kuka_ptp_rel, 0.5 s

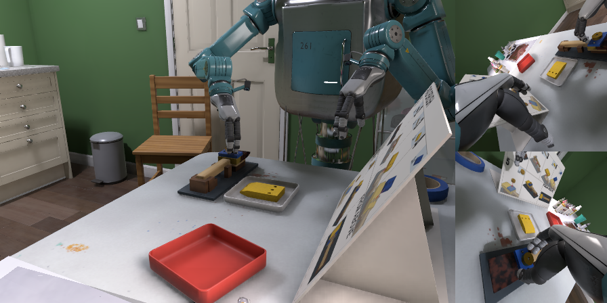R joints 53 29 -63 99 48 -59 6, 491 -51 817, 0 0 -100, 61 79 0, 48, tips 15 16 124, 21 78 125, 4 78 125. L joints 8 25 -10 143 13 -101 26, 388 232 891, 0 0 -100, -100 0 0, 96, tips 15 12 123, 21 -106 124, 4 -106 125. Torso joints 291. Base. Camera 1188 586 1098, -70 -65 -30, -68 73 -2

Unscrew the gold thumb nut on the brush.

R: PTP_REL {A1 -7.12, A2 -7.98, A3 2.56, A4 5.50, A5 -30.96, A6 -20.21, A7 40.68}
R: GRIP(47.8)
L: PTP_REL {A1 -0.14, A2 0.00, A3 -0.06, A4 -0.08, A5 -0.10, A6 0.18, A7 0.00}
